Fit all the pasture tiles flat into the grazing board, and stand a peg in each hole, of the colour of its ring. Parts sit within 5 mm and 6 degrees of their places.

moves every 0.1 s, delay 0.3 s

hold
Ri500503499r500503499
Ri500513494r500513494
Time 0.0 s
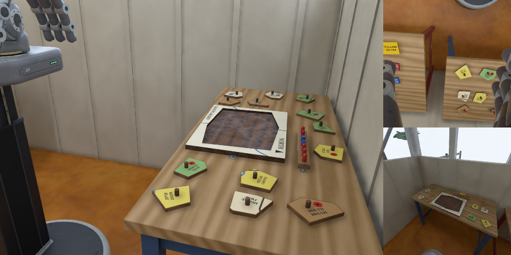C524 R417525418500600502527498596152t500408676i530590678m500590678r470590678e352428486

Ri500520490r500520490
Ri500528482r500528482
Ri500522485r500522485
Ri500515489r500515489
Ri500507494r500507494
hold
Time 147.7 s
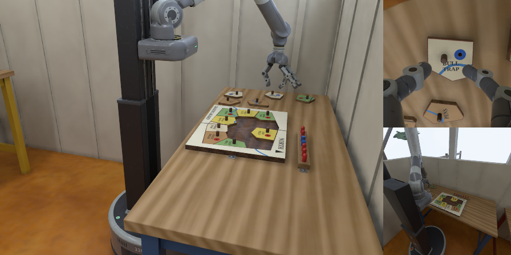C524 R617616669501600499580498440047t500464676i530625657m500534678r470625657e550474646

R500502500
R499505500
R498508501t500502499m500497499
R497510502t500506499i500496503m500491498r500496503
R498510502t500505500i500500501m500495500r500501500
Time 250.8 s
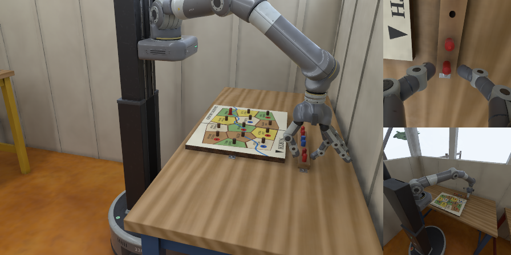C524 R595621475502600500597498476032t500471675i530623658m500526678r470620661e531505536

Ri500501499m500502501r500505496
R500500501i500505496
Ri500503497
R500500500i500503497r500501499
Rt500504500m500496500
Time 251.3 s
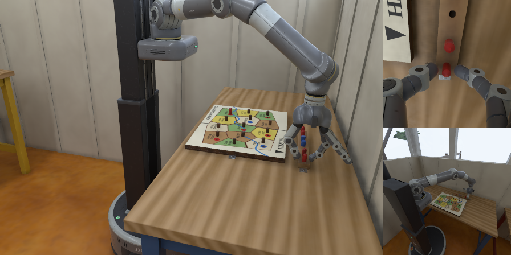C524 R595623475502600500597498476025t500474675i530620661m500522677r470623658e531506536

hold
Rt500505500m500495500
Rt500505500m500495500
Rt500504500m500495500
Rt500504500m500495500
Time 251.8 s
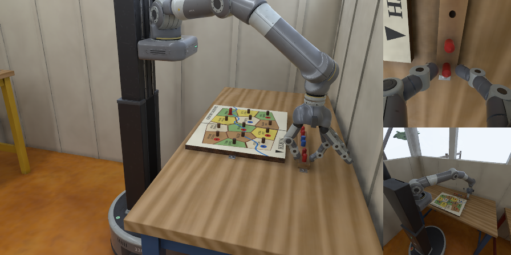C524 R595623475502600500597498476023t500475676i530625657m500522678r470623658e531506536

Rt500504500m500495500
Rt500504500m500495500
Rt500502499i500499501m500496498r500501499
Rt500506497i500495505m500490495r500498502
Rt500510495i500493506m500484492r500494505
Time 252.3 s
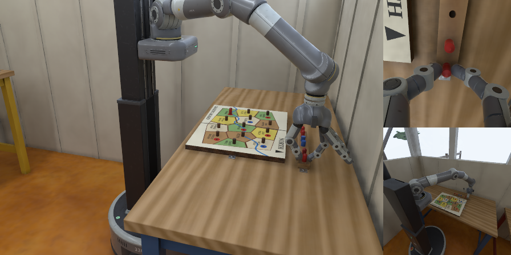C524 R595623475502600500597498476011t500481676i530625657m500516678r470623658e531506536

Ri500493506m500484493r500491507
Rt500510496i500492506m500484493r500491507
Ri500492506r500493505
Ri500492506
Ri500492505r500499500
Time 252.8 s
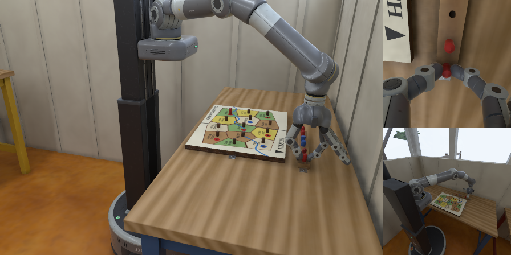C524 R595623475502600500597498476008t500482675i530619662m500514677r470616664e531506536

Ri500492505r500501499
hold
R500498500i500493504
R500497501
R500495501
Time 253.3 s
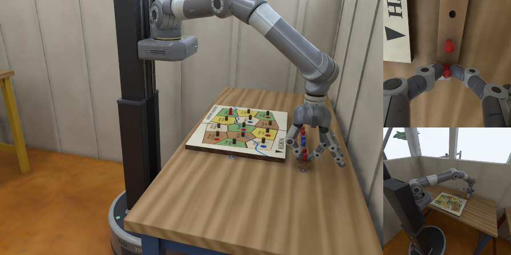C524 R595623475502600500597498476008t500482675i530607671m500514677r470604673e531506536

R500493500i500497501
R500490500
R499488500i500497501
R499483500i500496501
R497478502500501500500
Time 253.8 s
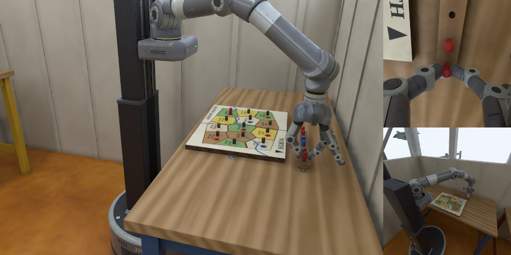C524 R595621475502600500597498476008t500482675i530600674m500514677r470603673e531505536

R487476508
R475480515500501500500
R467487520500502500500e476457502
R464494522e475462503
R463499523501502500500
